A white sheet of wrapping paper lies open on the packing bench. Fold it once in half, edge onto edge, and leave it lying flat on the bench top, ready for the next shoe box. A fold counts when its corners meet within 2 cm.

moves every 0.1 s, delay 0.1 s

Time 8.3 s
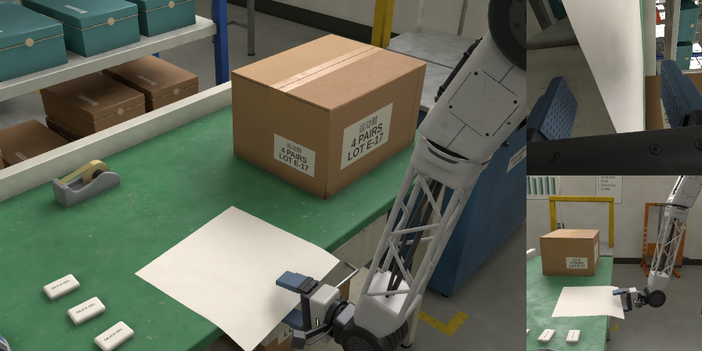C533 R510706456422514561489401509080e581547402

R498489502500500500460
R500491500500500500460
R500495500500500500460
R500498500500500500464
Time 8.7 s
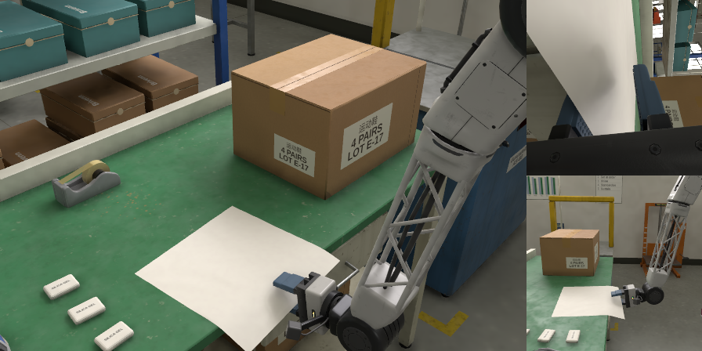C533 R509702457422514561489401509029e583545400

hold
hold
hold
R499498500
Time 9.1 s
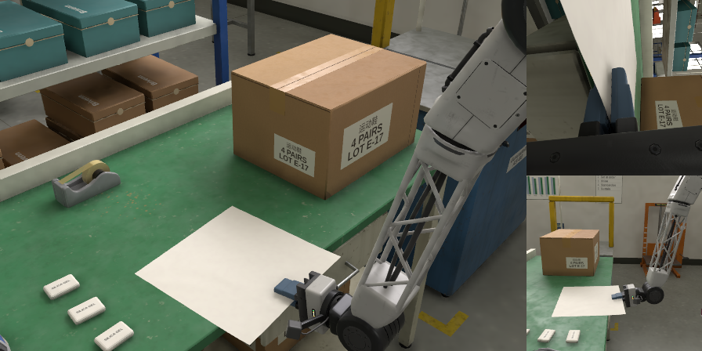C533 R509702457422514561489401509002e583544400

R499489501496500495500
R498479502491500489500
R495473504486500483500e526453480
R494472504482500478500e522447483
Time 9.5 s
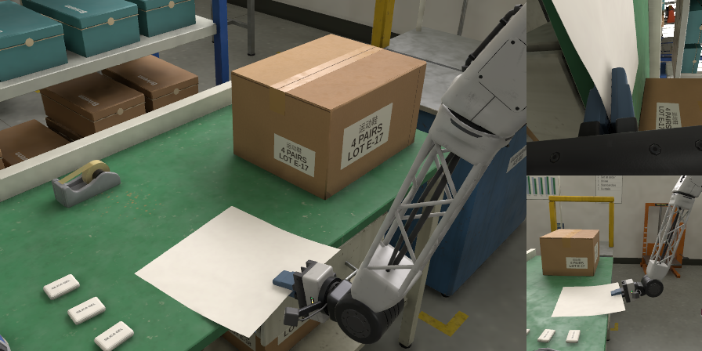C533 R508696458424527559479404517002e588538396

R492473506481500476500e519450486
R490474508481500475500e516459488
R489476509480500476500e511469492
R488480509481500476500e506479496
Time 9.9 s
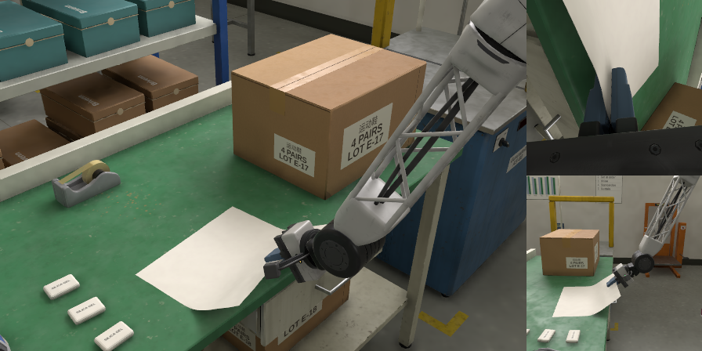C533 R504684461440565547449424540002e596518390

R488484510481500476500
R487486510481500476500
R487488511481500476500
R486491511480500475500
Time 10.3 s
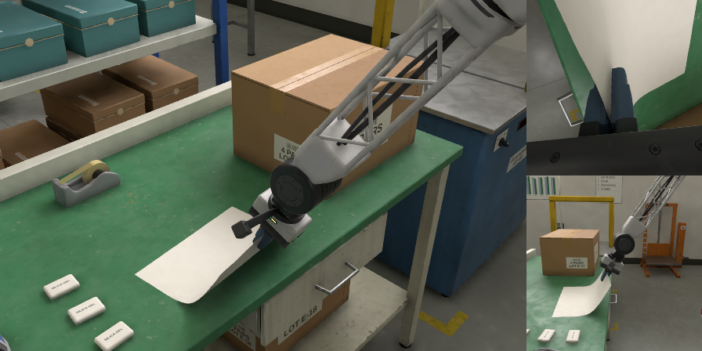C533 R499677464467591525428459556002e597513389

R486495511479500473500
R487498511478500472500
R488502510478500472500
R489504508477500471500
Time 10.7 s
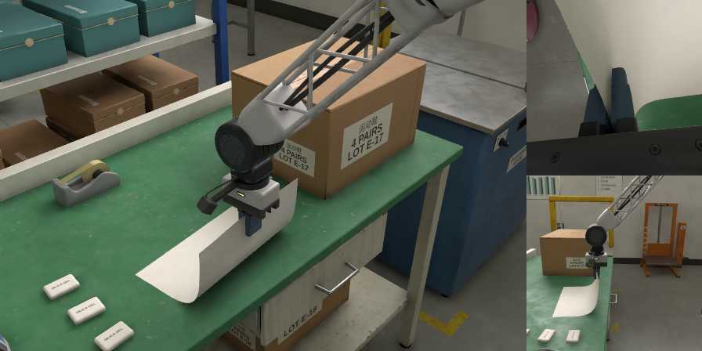C533 R494675469505600496421506562002e585518398

R490506507477500471500
R491507507476500471500
R493508506476500471500
R493510506477500470500
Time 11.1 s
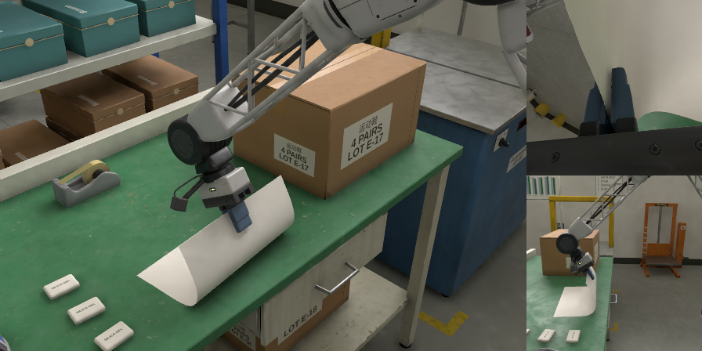C533 R490677472544583465435556551002e565532414

R491512507478500472500
R477522517486500483500
R463532529496500495500
R462530531505500506500
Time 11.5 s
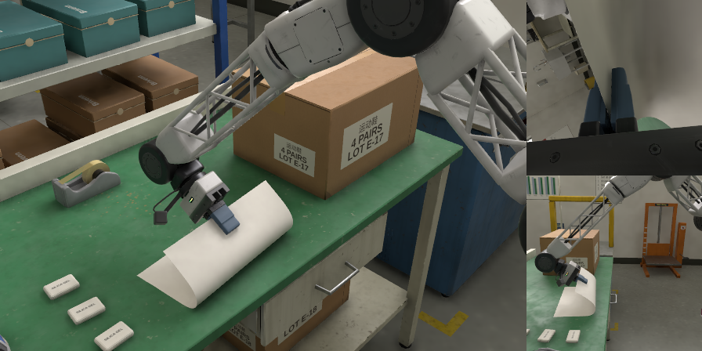C533 R483683477566555449457583534002e547552428

R469520525509500512500
R481509515508500510500
hold
R499503501
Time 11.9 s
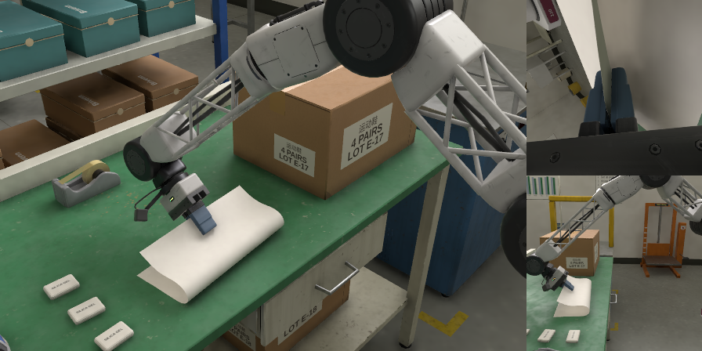C533 R472690486559566454448575541002e541561433

hold
hold
hold
R497507502504500506500
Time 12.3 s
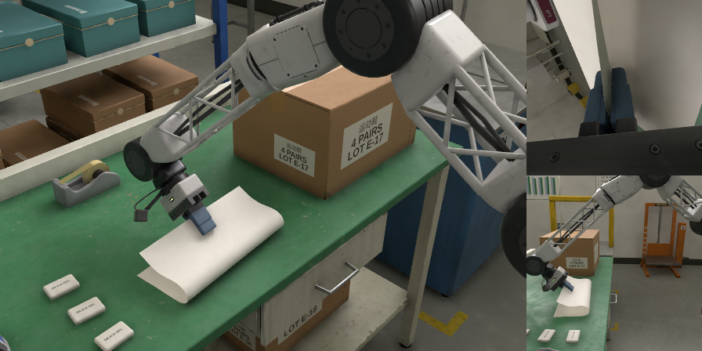C533 R472690486559567454447574541002e541561433

R494513504508500511500
R494514505510500512500
R496512504510500512511
R496508503511500513500
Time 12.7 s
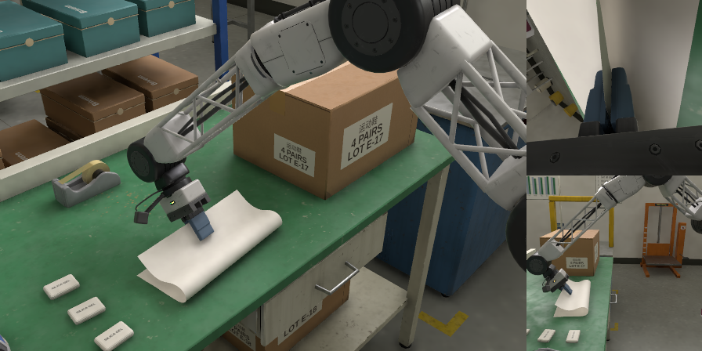C533 R470695487549579462438562549002e542559432

R496506502511500515519
R497504502512500515500
R497504503512500515526
R496503503512500515500
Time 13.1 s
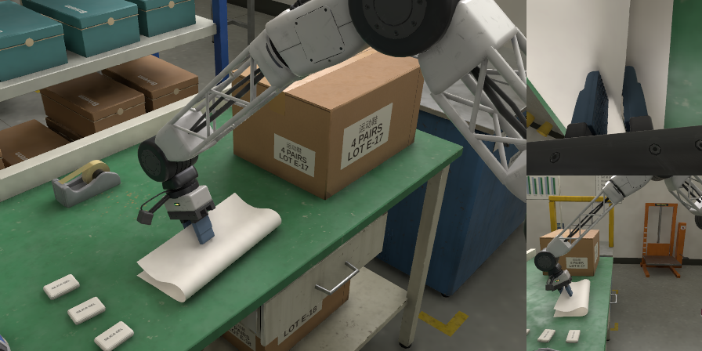C533 R469697489531592476428539557024e547552428

R496503503512500515511
R496502504512500515500
R496503504512500515514
R495503504512500515500
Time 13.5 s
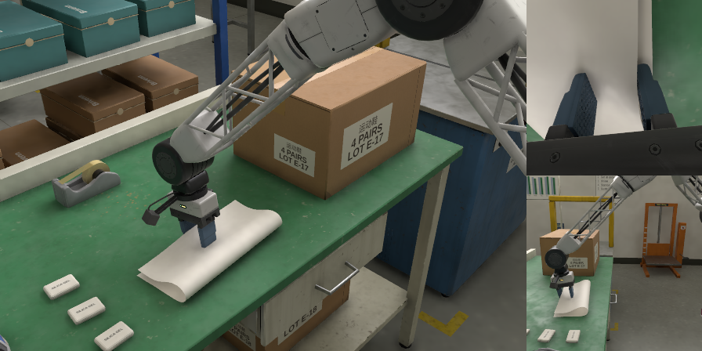C533 R467699490510599492422512561047e553545423

R494501504511500514506
R495501504510500512500
R495500504509500511500
R497503502505500507500
